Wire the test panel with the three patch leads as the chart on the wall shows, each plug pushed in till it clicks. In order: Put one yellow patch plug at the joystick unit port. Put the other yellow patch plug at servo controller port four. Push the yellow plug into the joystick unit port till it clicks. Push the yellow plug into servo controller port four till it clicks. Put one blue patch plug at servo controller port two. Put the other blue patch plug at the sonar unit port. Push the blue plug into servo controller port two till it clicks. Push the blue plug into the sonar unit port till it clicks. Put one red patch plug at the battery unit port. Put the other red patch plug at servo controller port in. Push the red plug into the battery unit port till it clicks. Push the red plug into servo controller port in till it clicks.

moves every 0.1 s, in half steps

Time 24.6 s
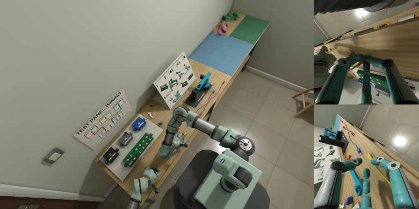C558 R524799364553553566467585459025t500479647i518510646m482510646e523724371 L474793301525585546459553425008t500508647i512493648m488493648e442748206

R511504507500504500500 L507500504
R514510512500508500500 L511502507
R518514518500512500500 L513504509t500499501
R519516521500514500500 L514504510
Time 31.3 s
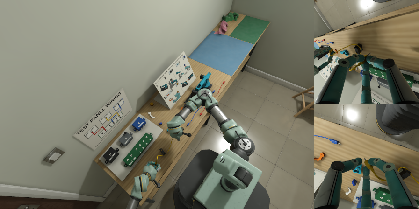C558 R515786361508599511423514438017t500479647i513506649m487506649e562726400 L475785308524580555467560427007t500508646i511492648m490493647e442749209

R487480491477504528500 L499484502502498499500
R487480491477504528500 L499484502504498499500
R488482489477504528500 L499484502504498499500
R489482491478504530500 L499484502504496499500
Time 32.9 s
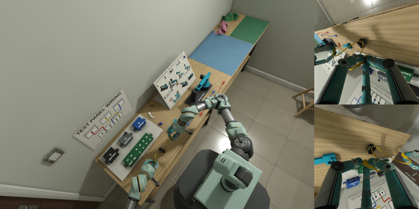C558 R505776354456585470430447452016t500479647i513506649m488506649e590747403 L473777310523577560473564428007t500508646i511492648m490493647e441747209

hold
hold
hold
hold
L501498498
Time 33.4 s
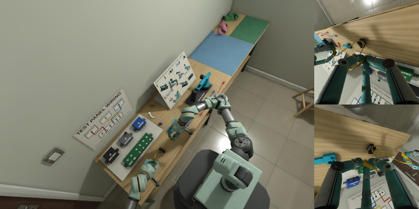C558 R505776355456585470430447452016t500479647i513506649m488506649e591747403 L473777310523577560473564428007t500508646i511492648m490493647e441747209

hold
hold
hold
hold
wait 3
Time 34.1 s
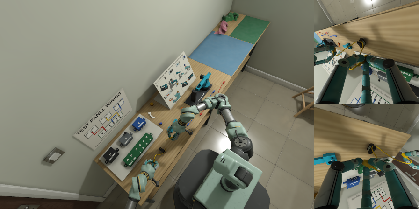C558 R505776355456585470430447452016t500479647i513506649m488506649e591747403 L472777310523577560473564428007t500508646i511492648m490493647e441747209

hold
hold
hold
R506496494 L510494493
R510496491 L517490487e500490492
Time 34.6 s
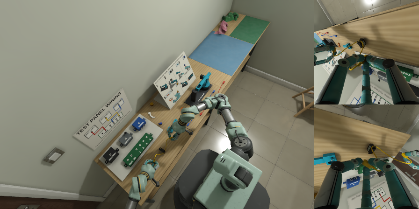C558 R506776354456585470430447452016t500479647i513506649m488506649e591747403 L473777309523577560473564428007t500508646i511492648m490493647e441747209

R515494487 L519480482
R518492484 L516470483502498501500
R520486483 L505462494
R516482485500502500500 L492458509502498499500
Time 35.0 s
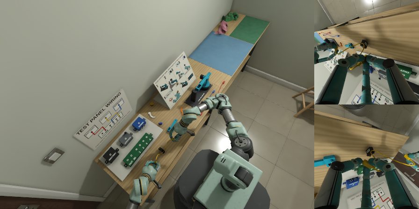C558 R509775352456585470430447452016t500479647i513506649m488506649e592747403 L475772307522576561473564428007t500508646i511492648m490493647e441744207

R510476491 L482456518502498499500
R501474496500504500500 L479456519502498499500
R498472501 L479454519504498499500
R496470501500504500500 L481454518504498499500
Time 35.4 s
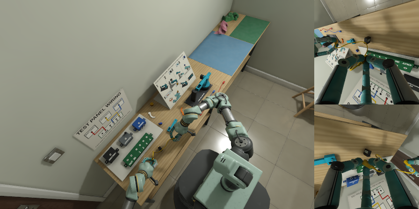C558 R509771351456585471429447454016t500479647i513506649m488506649e590745404 L471764311522575562474566429007t500508646i511492648m490493647e439742210

R495470504500504500500 L479458521
R494472502 L476462524504496499500
R495472504500504500500 L469476528
R495472504500504500500 L464486532504496499500
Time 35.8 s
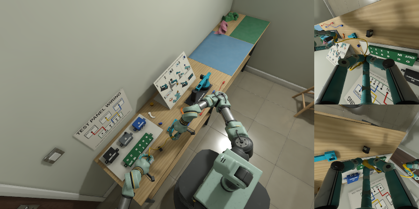C558 R508767352455585472428447455016t500479647i513506649m488506649e588742404 L467759315521574564476567430007t500508646i511492648m490493647e438739214

R495470504500504500500 L460496533504496499500
R494470502500504500500 L460500535504496501500
R494470502500504500500 L462504533504496501500
R492470502500504500500 L462506533504496501500
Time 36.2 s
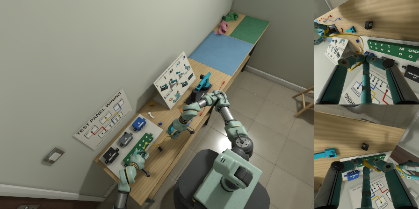C558 R506761353454585473427447457016t500479647i513506649m488506649e586739405 L458759322520572566478569431007t500508646i511492648m490493647e437741218

R491472505500506500500 L463506530506494498500
R490476507500508500500 L461504531
R486482508501510502500 L464502532504496499500
R483490512501510502500 L464502532504496501500
